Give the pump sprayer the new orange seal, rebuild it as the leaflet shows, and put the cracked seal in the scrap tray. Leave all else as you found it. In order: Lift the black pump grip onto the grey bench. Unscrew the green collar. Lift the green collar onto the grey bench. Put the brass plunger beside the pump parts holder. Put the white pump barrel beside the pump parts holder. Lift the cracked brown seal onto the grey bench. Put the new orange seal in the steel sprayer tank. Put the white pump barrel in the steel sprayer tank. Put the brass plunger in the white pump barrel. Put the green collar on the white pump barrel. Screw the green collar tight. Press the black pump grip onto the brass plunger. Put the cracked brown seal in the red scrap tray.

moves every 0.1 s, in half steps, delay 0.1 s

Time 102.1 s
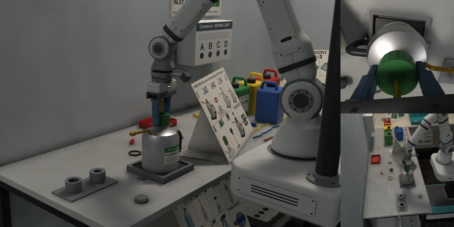C515 R497594577501600500444500417055e560470554

R501500503500612500500
R501500503500612500500
R502500501500610500500
R502500501500610500500
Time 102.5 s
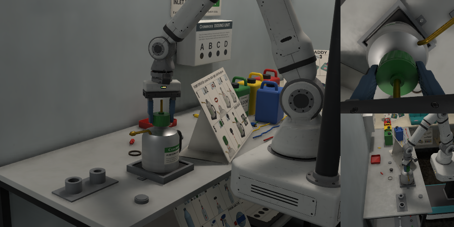C515 R497595577500600499401500486055e559470554

R502500501500612500500
R500500500500612500500
R500500500500612500500
R500500500500612500500
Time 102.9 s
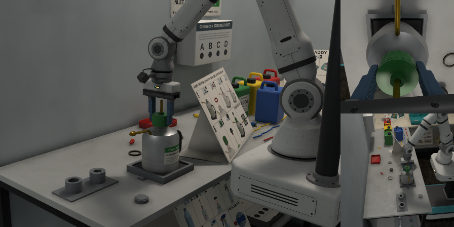C515 R497595577500600499423500564055e559471554

R500500500500612500500
R502500501500610500500
R503500499500602500515
R503500499500566500511
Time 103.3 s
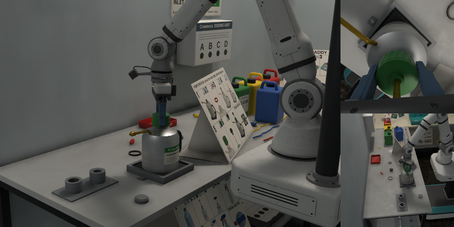C515 R497595577499600500495500600055e559471554

hold
hold
R500500500500492500500
R499500502500456500500
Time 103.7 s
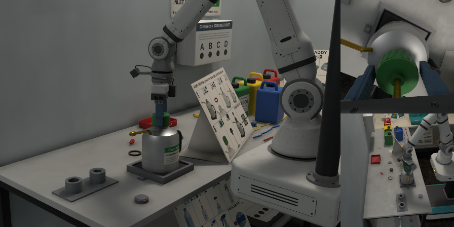C515 R497595577499600500514500599066e559471554

R499500502500416500500
R500500500500396500500
R500500500500394500500
R500500500500394500500
